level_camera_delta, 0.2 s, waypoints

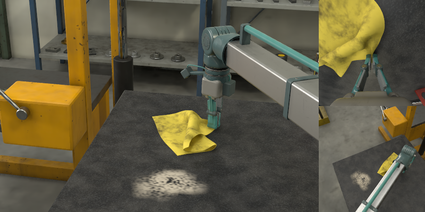R 150 649 1259, -1 100 -1, 57 1 82, 3. Base. Camera 1547, 0 43 90, 100 -1 0

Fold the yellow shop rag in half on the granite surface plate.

R466457503501555498502 B500499500
